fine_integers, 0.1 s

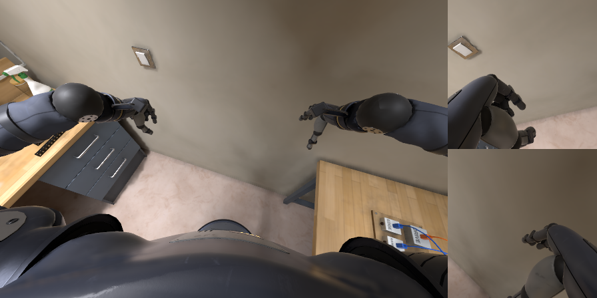R 455 -239 1132, 1 9 -100, 100 0 1, 96, tips 15 -12 123, 21 102 125, 4 106 125, -13 107 122, -28 104 102. L 433 272 1133, 0 -9 -100, -100 -1 0, 18, tips 15 -24 124, 15 -70 126, 6 -44 74, -10 -40 66, -21 -39 59. Base. Camera 121 6 1542, 51 4 -86, 8 -100 0
45463,-23877,113230,-21750,-21841,-1005,9600,1491,-1204,12284,2052,10170,12547,422,10644,12534,-1297,10659,12157,-2799,10396,10245,43322,27173,113279,21809,-21693,925,1773,1476,-2416,12403,1473,-7002,12569,629,-4375,7382,-1002,-4050,6613,-2127,-3865,5915,0,0,0

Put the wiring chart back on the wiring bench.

45196,-23901,113311,-21748,-21840,-1002,9600,1491,-1252,12244,2077,10549,12396,429,10675,12530,-1292,10679,12152,-2759,10370,10257,43042,27144,113402,21819,-21713,953,1792,1463,-2421,12403,1444,-6895,12497,622,-4407,7344,-1005,-4050,6623,-2056,-3877,5864,-2269,1,-2
